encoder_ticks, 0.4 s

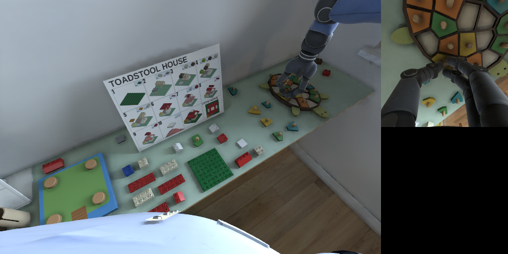R joints 112 38 -126 97 -69 13 -112, 808 -301 53, -1 -4 -100, -20 -98 4, 0, tips 0 -12 177, 15 13 179, -15 6 176. Torso joints 607. Base. Camera 128 10 612, 56 13 -82, 22 -97 -1
3327,2475,615,3153,1268,2200,772,0,0,-12,177,15,13,179,-15,6,176,607,0,0,2048

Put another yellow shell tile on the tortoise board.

3324,2475,614,3152,1270,2198,772,0,0,-6,174,15,3,175,-15,6,176,607,0,0,2048
